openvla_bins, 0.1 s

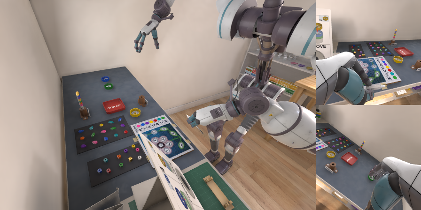R -63 -375 1005, -3 81 59, -83 31 -46, 119, tips 21 -13 152, 30 130 154, 6 130 155. L 162 74 696, -29 35 89, 88 -26 39, 0, tips 22 -44 153, 24 -72 154, 9 -55 79. Base. Camera 557, 3 -80 -59

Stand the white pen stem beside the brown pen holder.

128 128 128 128 128 128 255 128 128 128 128 128 128 128 128 128 128 128 128 128 128 128 1 128 128 128 128 128 128 128 128 128 124 119 128
